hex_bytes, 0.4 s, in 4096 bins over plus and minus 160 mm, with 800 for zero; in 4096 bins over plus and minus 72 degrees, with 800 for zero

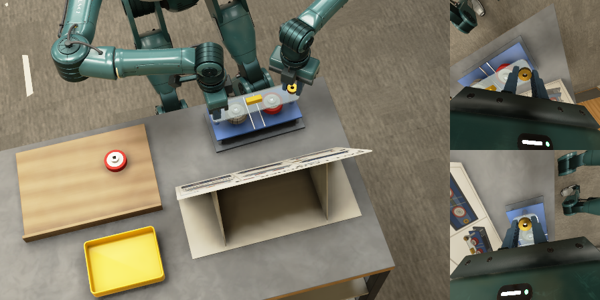R -86 1417 858, 0 100 0, -26 0 97, 26. L 106 1417 915, 0 100 0, 90 0 -44, 26. Base. Camera 1533, -4 88 46, 100 4 0

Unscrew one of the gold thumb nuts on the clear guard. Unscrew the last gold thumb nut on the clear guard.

8007FB7FE8028042B5DE08008008007FE8032AFDFA800800800
